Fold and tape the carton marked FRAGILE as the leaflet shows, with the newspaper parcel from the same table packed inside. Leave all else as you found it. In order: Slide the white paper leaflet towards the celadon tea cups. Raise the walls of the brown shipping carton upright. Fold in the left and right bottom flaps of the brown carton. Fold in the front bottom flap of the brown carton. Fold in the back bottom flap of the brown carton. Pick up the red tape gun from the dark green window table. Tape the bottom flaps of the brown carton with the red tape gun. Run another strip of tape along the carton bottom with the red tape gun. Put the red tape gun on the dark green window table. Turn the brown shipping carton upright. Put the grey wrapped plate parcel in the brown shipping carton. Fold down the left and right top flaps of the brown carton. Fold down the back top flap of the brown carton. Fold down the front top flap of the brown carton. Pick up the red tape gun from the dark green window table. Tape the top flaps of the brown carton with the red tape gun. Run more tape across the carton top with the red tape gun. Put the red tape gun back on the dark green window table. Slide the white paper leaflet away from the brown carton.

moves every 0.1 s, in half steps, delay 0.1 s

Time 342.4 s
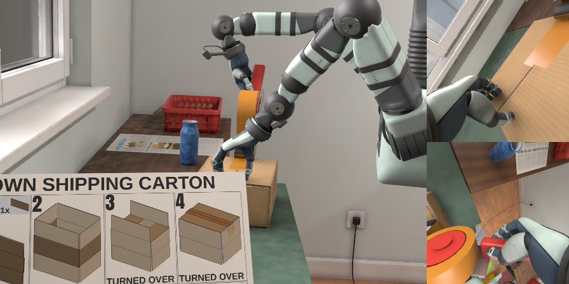C513 R529564695549564441511563577016t511524604i517552605m503553606r489554603e581513700 L514600613500600500597500476046t513489604i517432605m504430605r489429602e570504567

R509542541456496513500e508518578
R509540537456494513500e508526578
R508540531462496513500e506528567
R509540525466498512500e505530557
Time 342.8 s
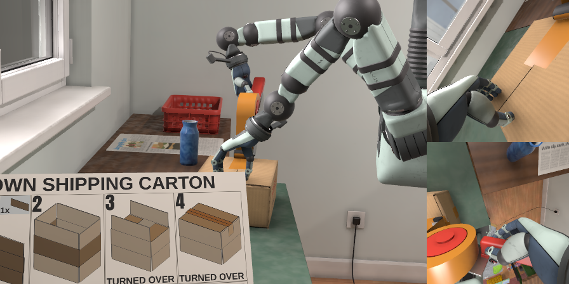C513 R531572702547545424502585552015t515524604i517552605m503552606r489551602e584517717 L514600613500600500597500476046t513489604i517432605m504430605r489429602e571504567

R511540524466498512500e505532553
R511540526468498512500t506539478i500474486m501486493e506536551
R511542528468498512500e506544551
R511544528466498512500t503538479i500472485r501495498e504554551
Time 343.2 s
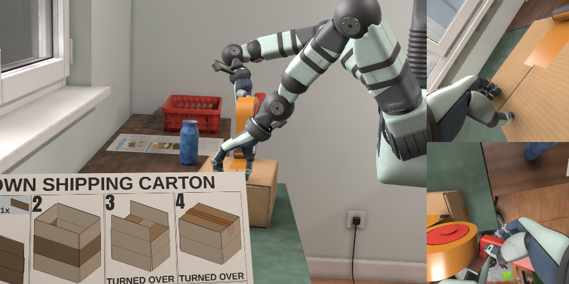C513 R532580707545528415492596528014t518525604i516553606m503551606r489549601e587526731 L514600613500600500597500476046t513489604i517432605m504430605r489429602e570504567

R507552525464496512500e500568550
R503558525464496514500e494582544
R501560526462496513500t501537479
R500556528464496512500
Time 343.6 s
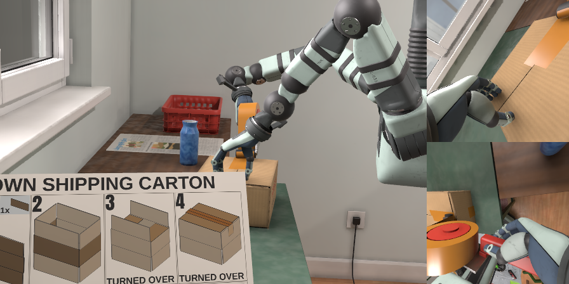C513 R533591712545508411482598500014t519526604i516554606m503551605r489548601e588544742 L514600613500600500597500476046t513489604i517431605m504430605r489429602e570504567

R500544530473496509500
R500532530481498506500t499537479r500497499
R500526530486498502500
R502526529488498502500
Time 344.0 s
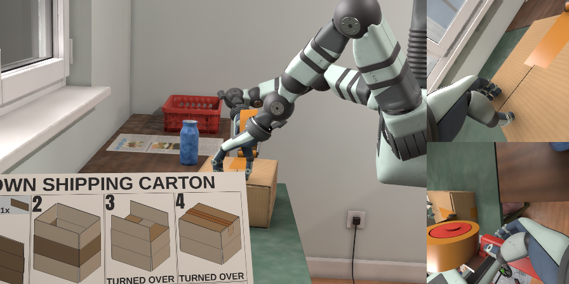C513 R533599719547494412477595481014t519525604i516554605m502550605r489547601e586559745 L514600613500600500597500476046t513489604i517432605m504430605r489429602e570504567

R504534517t497537480r501498500
R503538504m501491495r501498500
R502526498t493538479
hold
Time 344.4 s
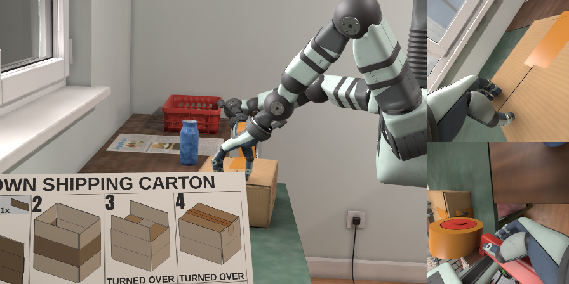C513 R533606722548491413477595477012t522525604i515553605m503547604r490544600e585565744 L514600613500600500597500476046t513489604i517432605m504430605r489429602e571504567

Rt492537479r500498500
hold
Rt491537479
hold
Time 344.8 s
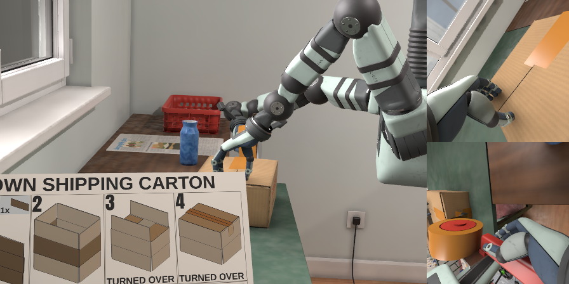C513 R533607721548491413477595477013t521525604i515553605m502548604r490543600e585565744 L514600613500600500597500476046t513489604i517432605m504430605r489429602e571504567

R500498500494500501500t490538479
R500498500488500502500
R500500502481502504500
R499500504479504503500
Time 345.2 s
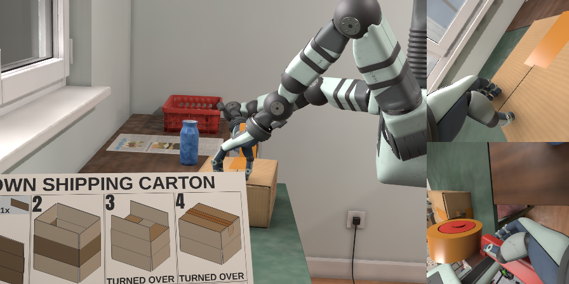C513 R533606721548487413475593473014t518524604i516553605m502549604r490544601e585568744 L514600613500600500597500476046t513489604i517432605m504430605r489429602e571504567

R498500504479504505500t492539478r500496498
R500500502481502506500
R500500500486502502500
R502500500492500501500
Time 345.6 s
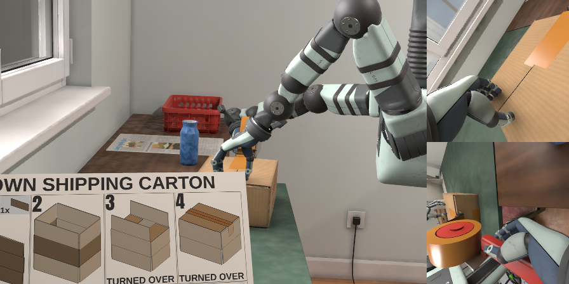C513 R532606722547477414472588461014t516524604i516553605m502549604r489545601e585574743 L514600613500600500597500476046t513489604i517432605m504430605r489429602e571504567

Rt494540477i500473486r501494497
hold
hold
R501506496i499475487
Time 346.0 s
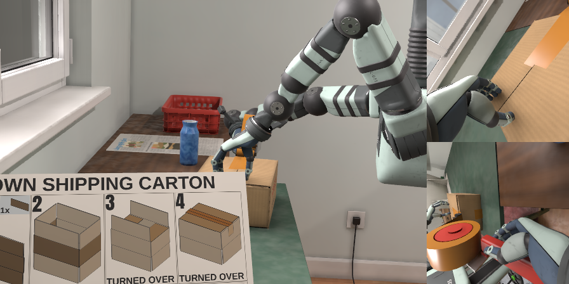C513 R532606722547476415472587460015t515523605i518552605m502549604r489546601e585574743 L514600613500600500597500476046t513489604i517432605m504430605r489429602e571504567

R501514494
R501516494t496541477i498476489m502490496
R501514494
R501508492
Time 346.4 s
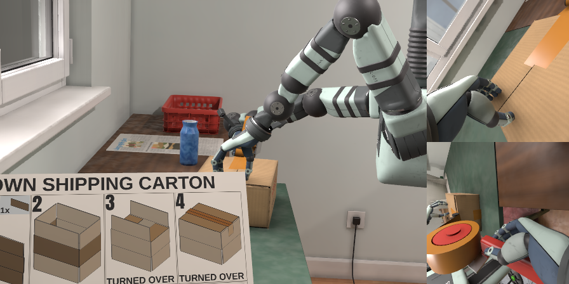C513 R532609721547476415472587460015t514523604i518551605m503549604r489547601e584576742 L514600613500600500597500476046t513489604i517432605m504430605r489429602e571504567

R501504492
R501500492i498478489m500491496r502491496
R501500490
R501500490
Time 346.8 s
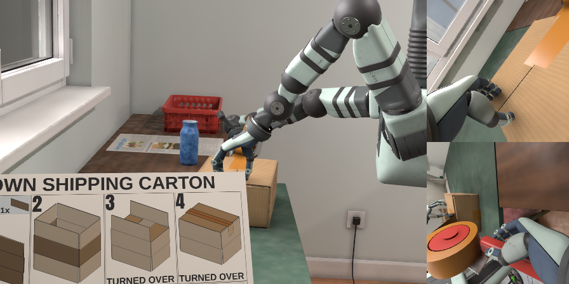C513 R532610719547476415472587460016t512522604i517551605m504550604r489548601e585575743 L514600613500600500597500476046t513489604i517432605m504430605r489429602e571504567

R499500492i499477488
R501498496
R502498498
Ri498478489
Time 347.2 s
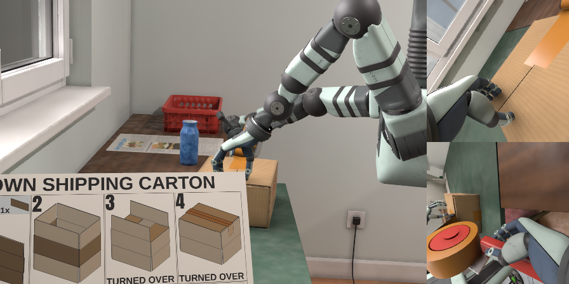C513 R531609717547476415472587460016t512522604i519550605m503550604r489548601e585574743 L514600613500600500597500476046t513489604i517432605m504430605r489429602e570504567

R502500500
hold
R503498506502500498500
R506496513504498499500
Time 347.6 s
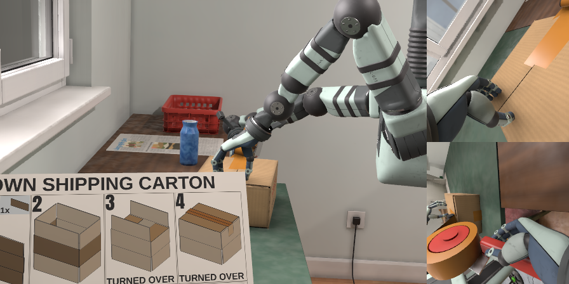C513 R531610717547476415472587460016t511522604i518550604m503550604r490548601e585574743 L514600613500600500597500476046t513489604i517432605m504430605r489429602e571504567

R506492517506498499500
R504492515506498499500
R503496510512498498500
R503504506517498496500r501490495
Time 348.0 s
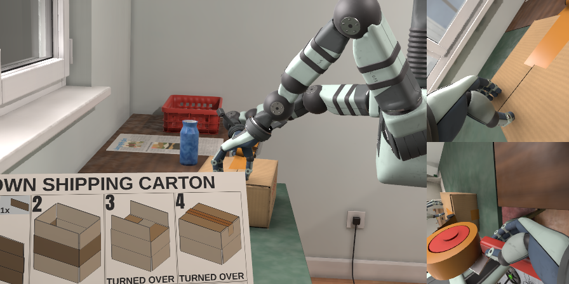C513 R532609720547481414474590466016t511522604i518550604m503550604r489548601e584571743 L514600613500600500597500476046t513489604i517432605m504430605r489429602e571504567

R502502502510500497500
R502500500
hold
hold
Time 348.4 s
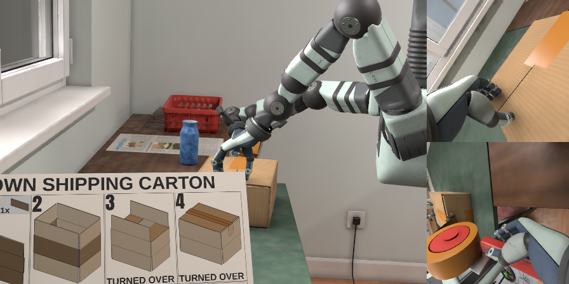C513 R532609721547487413475593472016t511522604i518550604m503550604r489548601e584569743 L514600613500600500597500476046t513489604i517431605m504430605r489429602e570504567

hold
hold
R502500500
R502500498t500542477m501492497r502490495
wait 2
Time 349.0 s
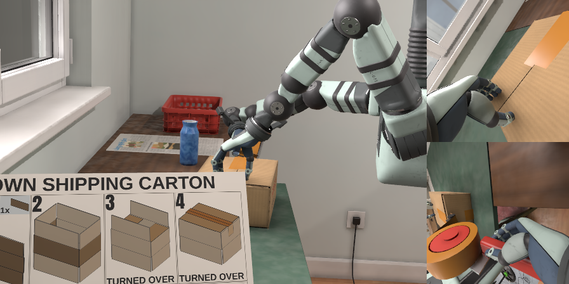C513 R532609720547487413475593472016t512522604i518550604m504550605r490548601e584569743 L514600613500600500597500476046t513489604i517431605m504430605r489429602e571504567

hold
R500500498r501491495
R499500494
R499500492
R499500492r500492496
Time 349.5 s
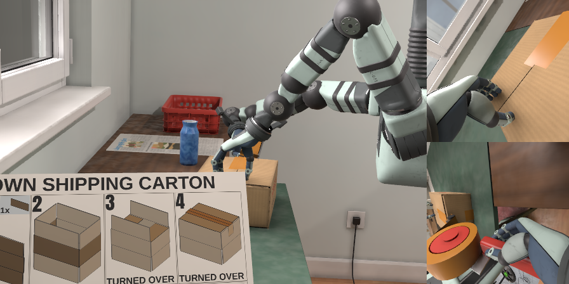C513 R532609719547487413475593472016t511522604i518550604m504550605r490549600e584569743 L514600613500600500597500476046t513489604i517431605m504430605r489429602e571504567

R501502492
R501502490
R500502488
R500500486
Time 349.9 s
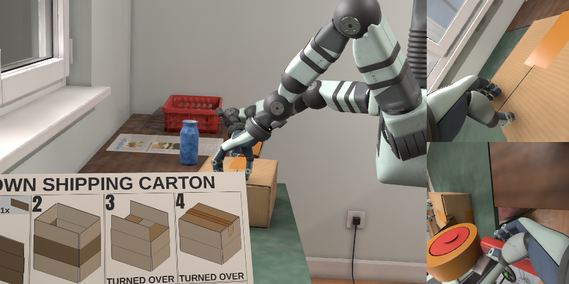C513 R531610719547487413475593472016t510522604i518550604m504550605r489549600e584569743 L514600613500600500597500476046t512489604i517432605m504430605r489429602e571504567

R500500486t503542478i499479490
hold
hold
R501502504
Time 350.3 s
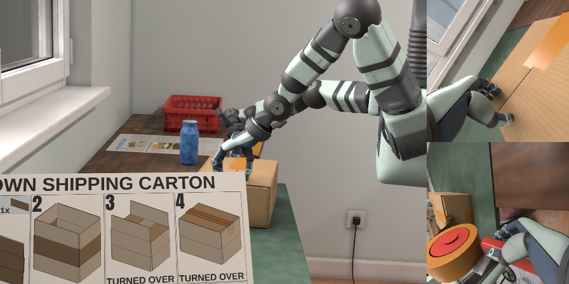C513 R531610717547487413475593472016t510522604i516550604m504551605r489549600e584569743 L514600612500600500597500476047t511490604i517431605m504430605r489429602e571504567

R500506512
R500510512
R499514506i501477489r502493497
R498514502
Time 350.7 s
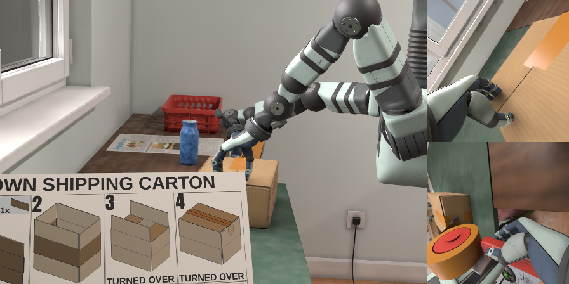C513 R531612719547487413475593472016t511522604i515551605m504551605r489549599e582572741 L514600612500600500597500476047t512490604i517431605m504430605r489429602e571504567

R500512498
R501508494
R501502492t503542477i499478489r500494497
R499500490e499502496
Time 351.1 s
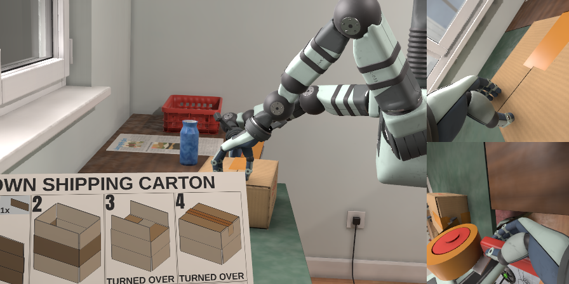C513 R530614718548487413475593472016t511522604i517551605m504551605r491549599e582573740 L514600612500600500597500476047t512490604i517431605m504430605r489429602e571504567

R499498490e496502498
Re496498498
hold
hold
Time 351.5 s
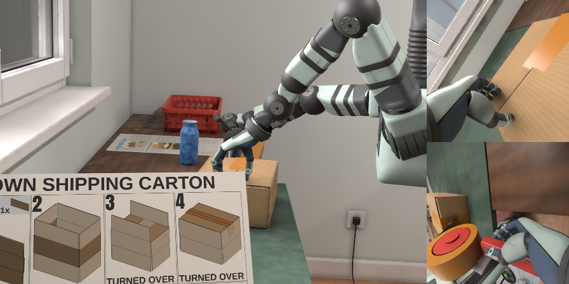C513 R530614718547487413475593472016t511522604i518551605m504551605r490549599e582573741 L514600613500600500597500476048t511490604i517431605m504430605r489429602e570504567

Rt504542477r500495498
R502496496
R505490505501502504500
R506484517505506511500
R511480528506508513500
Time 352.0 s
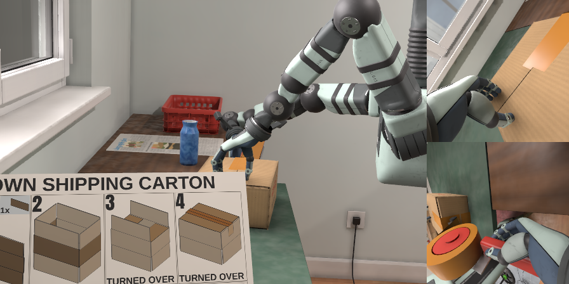C513 R530612719546491412471593475016t512522604i519551605m504551605r490550599e584570743 L514600612500600500597500476048t512490604i517430605m504430605r489429602e571504567

R512478532506508515500
R509464525510512519500
R506446515513514522500
R509434507515516524500
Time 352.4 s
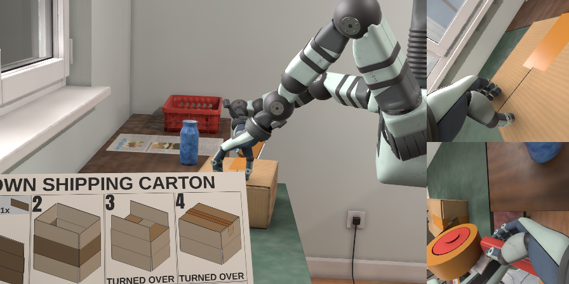C513 R531605724539505408457589486016t512522604i519551605m504551605r490550599e591557748 L514600613500600500597500476048t512490604i517430605m504430605r489429602e571504567

R510434503515516524500t505542476e533404496
R509436507513516526500
R507444509513514524500
R505464509508508515500
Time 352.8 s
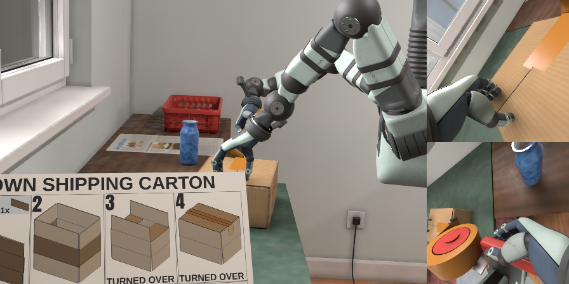C513 R532593725525522406440580503016t512522604i519551605m504551605r490550599e598537747 L514600613500600500597500476048t512490604i517430605m504430605r489429602e570504567

hold
R502500502
hold
R502502500496500498500
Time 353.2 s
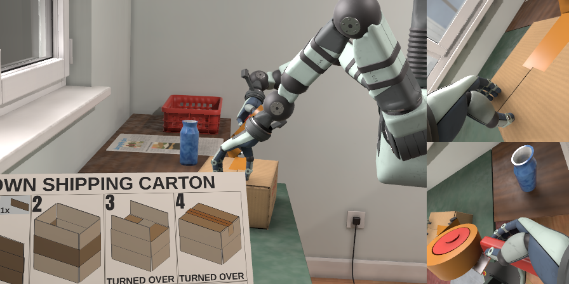C513 R533591725524524406439579505016t512522604i519551605m504551605r490550599e599534746 L514600613500600500597500476048t512490604i517430605m504430605r489429602e570504567

R496520498489494491500
R493540495484490486500
R493552495480488481500
R495550493480488479500
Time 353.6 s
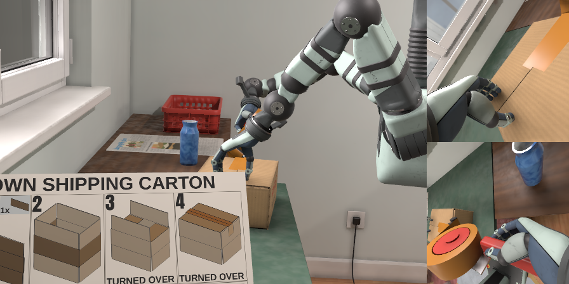C513 R531598724532513406447585494016t512523604i519551605m504551605r490550599e595548749 L514600613500600500597500476048t512490604i517430605m504430605r489429602e570504567

R495548495480488481500
R493546495480488481500
R499542492484494484500t506542476r501495499
R505534489490498487500
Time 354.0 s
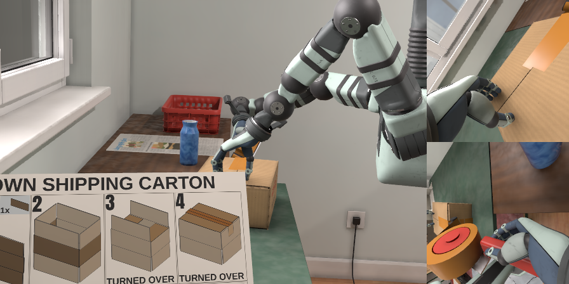C513 R530608723539496408461590480016t513523604i519551605m504551605r490550599e589565747 L514600613500600500597500476048t512491604i517431605m504430605r489429602e571504567

R508528485494498487500
R506526483496498487500
R508528487496500487500
R507528489494500487500i498476488
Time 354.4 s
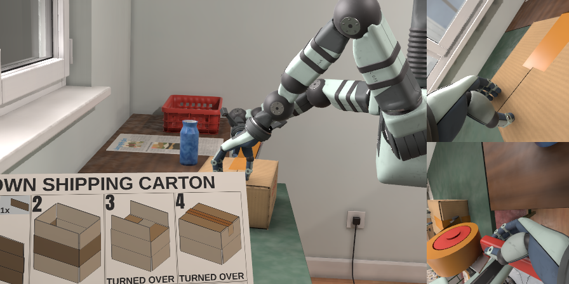C513 R532614719539490409470593477016t515523604i519552605m504551605r491549599e587569746 L514600613500600500597500476048t512490604i517430605m504430605r489429602e570504567

R505516493
hold
Rt502540477m500490496r500496499
hold
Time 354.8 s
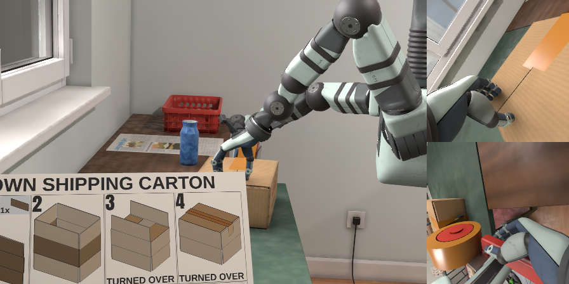C513 R532616718539487409473593475015t517525604i516553605m504551605r491547599e587571745 L514600613500600500597500476048t512490604i517430605m504430605r489429602e570504567

Rt500539477i501473487
R504496501
R504490501
R504488501t499539477r500496499
